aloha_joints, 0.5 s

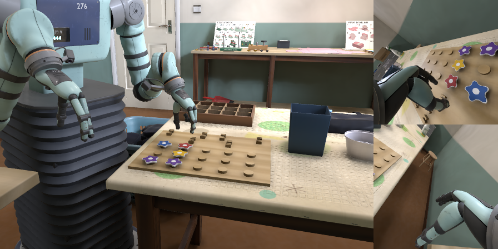R joints 23 15 -7 140 68 -149 82, 419 -197 170, 0 0 -100, 100 0 0, 81, tips 13 -10 103, 18 89 104, 3 89 105. L joints 5 15 -19 134 32 -108 60, 389 172 62, -1 -1 -100, -100 1 1, 27, tips 13 -11 105, 13 -67 106, 5 -36 62. Torso joints 195. Base. Camera 936 -476 364, -61 73 -32, 77 64 0
[0.086, 0.267, -0.329, 2.336, 0.564, -1.892, 1.045, 0.34, 0.013, -0.011, 0.105, 0.013, -0.067, 0.106, 0.005, -0.036, 0.062, 0.401, 0.267, -0.123, 2.441, 1.186, -2.597, 1.432, 1.00, 0.013, -0.010, 0.103, 0.018, 0.089, 0.104, 0.003, 0.089, 0.105, 0.195, 0.000, 0.000, 0.000]

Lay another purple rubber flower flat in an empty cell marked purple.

[0.393, 0.198, -0.585, 2.074, 0.502, -2.030, 1.419, 0.34, 0.013, -0.011, 0.105, 0.013, -0.066, 0.106, 0.005, -0.036, 0.062, 0.400, 0.268, -0.123, 2.441, 1.186, -2.595, 1.432, 1.00, 0.013, -0.010, 0.103, 0.018, 0.089, 0.104, 0.003, 0.089, 0.105, 0.195, 0.000, 0.000, 0.000]
